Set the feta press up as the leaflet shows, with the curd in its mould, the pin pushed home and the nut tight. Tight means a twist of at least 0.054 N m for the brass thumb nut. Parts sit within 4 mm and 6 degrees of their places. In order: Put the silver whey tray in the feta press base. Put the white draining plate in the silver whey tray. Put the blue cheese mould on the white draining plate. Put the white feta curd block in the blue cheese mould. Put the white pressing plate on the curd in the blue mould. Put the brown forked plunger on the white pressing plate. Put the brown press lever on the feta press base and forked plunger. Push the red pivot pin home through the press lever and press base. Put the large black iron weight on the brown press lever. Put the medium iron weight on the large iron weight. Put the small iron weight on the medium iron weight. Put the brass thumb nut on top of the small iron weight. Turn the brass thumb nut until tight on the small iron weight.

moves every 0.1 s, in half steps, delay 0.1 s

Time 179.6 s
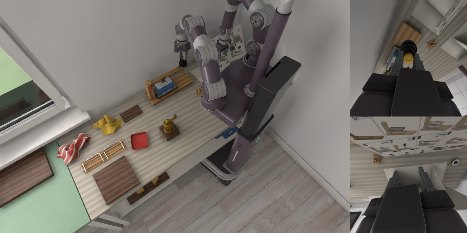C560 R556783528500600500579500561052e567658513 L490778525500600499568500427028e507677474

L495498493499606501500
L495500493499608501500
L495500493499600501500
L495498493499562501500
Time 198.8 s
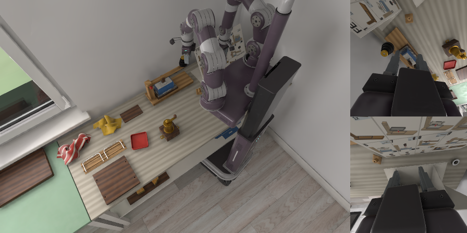C560 R556783528500600500579500561052e567658513 L498756499499600499475499403045e515653450

done
